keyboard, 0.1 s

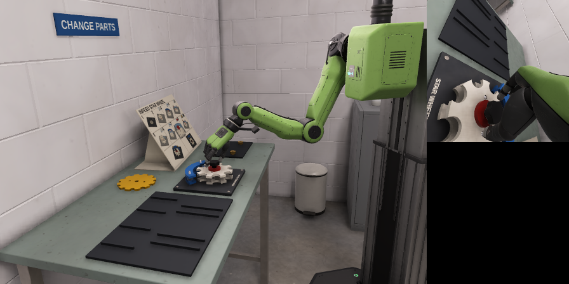R -18 431 1176, -27 93 27, -70 0 -71, 35, tips 15 13 125, 15 81 125, 7 44 74, -10 40 66. Base. Camera 512, -1 29 96, 100 5 0

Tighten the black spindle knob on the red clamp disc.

> x5 thumb -1 5 0 index -1 -5 0
